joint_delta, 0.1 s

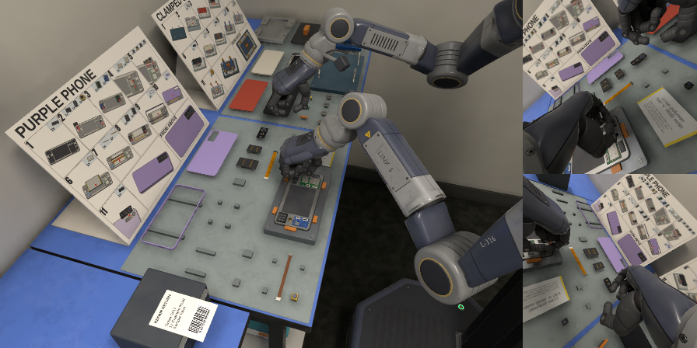R joints 56 42 -64 91 51 -73 -19, 531 -228 68, 0 0 -100, 84 55 0, 9, tips 17 30 107, 18 65 108, 7 43 74, -10 40 66, -21 39 60. L joints -35 23 -11 86 -22 -83 45, 466 -66 24, 0 0 -100, -100 -1 0, 0, tips 18 -41 107, 19 -52 108, 6 -44 74, -10 -40 66, -21 -39 60. Torso joints 580. Base. Camera 346 537 636, 23 -67 -71, -95 -30 -3

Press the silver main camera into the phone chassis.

R500500500500500500500501t500501500i500500500m500500500r500500500l499500499 L501494500494499511504500t500497497i501505497m500500497r500500497l501500497 B500500500
